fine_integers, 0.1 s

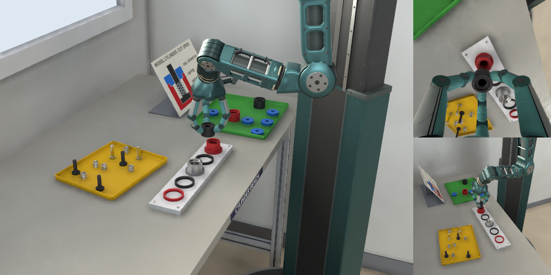R 181 -213 915, 0 -1 -100, 51 86 -1, 33, tips 0 -24 152, 22 13 152, -22 13 152. Base. Camera 1043 892 1576, -55 -71 -45, -79 61 1
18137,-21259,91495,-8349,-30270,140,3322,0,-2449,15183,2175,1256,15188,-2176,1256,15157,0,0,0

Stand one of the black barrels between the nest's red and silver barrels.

21228,-18453,90089,-8230,-30352,-39,1851,0,-1247,14723,572,312,14457,-666,408,14423,8,2,3
